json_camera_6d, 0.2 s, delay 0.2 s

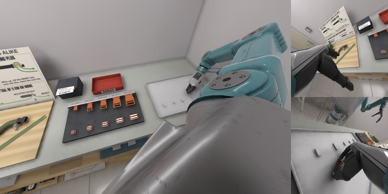R 304 -37 703, -1 63 78, -75 52 -42, 14, tips 17 27 106, 17 67 107, 6 44 75. L -451 172 247, 0 62 78, 75 52 -41, 96, tips 15 12 123, 21 -106 124, 4 -106 125. Base. Head -49 52. Camera 527, 0 -62 -78
{"right": {"position": [0.304, -0.037, 0.703], "rotation": [0.665, 0.585, -0.464, -0.747, 0.516, -0.420], "gripper": 0.014, "thumb": [0.017, 0.027, 0.106], "index": [0.017, 0.067, 0.107], "middle": [0.006, 0.044, 0.075]}, "left": {"position": [-0.451, 0.172, 0.247], "rotation": [0.660, -0.588, 0.468, 0.752, 0.516, -0.410], "gripper": 0.096, "thumb": [0.015, 0.012, 0.123], "index": [0.021, -0.106, 0.124], "middle": [0.004, -0.106, 0.125]}, "base": [0.000, 0.000, 0.000], "head": [-0.850, 0.899]}

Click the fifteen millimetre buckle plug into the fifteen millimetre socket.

{"right": {"position": [0.304, -0.037, 0.703], "rotation": [0.665, 0.585, -0.464, -0.747, 0.516, -0.420], "gripper": 0.008, "thumb": [0.017, 0.030, 0.106], "index": [0.018, 0.060, 0.107], "middle": [0.006, 0.044, 0.074]}, "left": {"position": [-0.451, 0.172, 0.247], "rotation": [0.660, -0.588, 0.468, 0.752, 0.516, -0.410], "gripper": 0.096, "thumb": [0.015, 0.012, 0.123], "index": [0.021, -0.106, 0.124], "middle": [0.004, -0.106, 0.125]}, "base": [0.000, 0.000, 0.000], "head": [-0.850, 0.899]}
